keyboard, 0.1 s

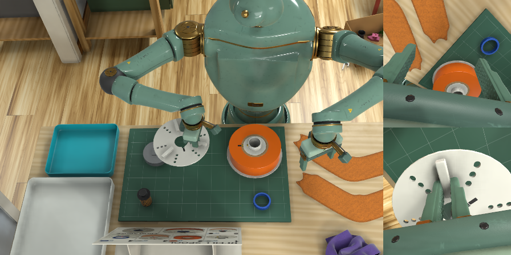R -110 1458 892, -1 100 0, -25 -1 -97, 11. L 267 1329 728, 0 100 0, -91 0 -40, 85. Base. Camera 1571, -7 83 55, 100 9 0

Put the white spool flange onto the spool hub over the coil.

R> d8 r2 s3 e4 x11
